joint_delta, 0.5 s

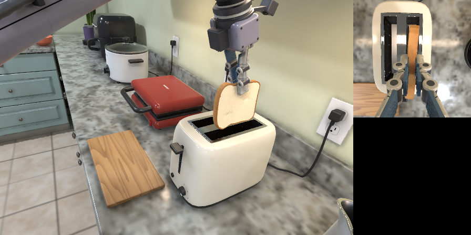R joints 20 15 69 -10 70 27, 485 -212 310, 26 -26 -93, -71 -71 0, 7. Camera 29 -194 470, 84 21 -50, 28 -96 6

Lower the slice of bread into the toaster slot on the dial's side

R503496514505498486501
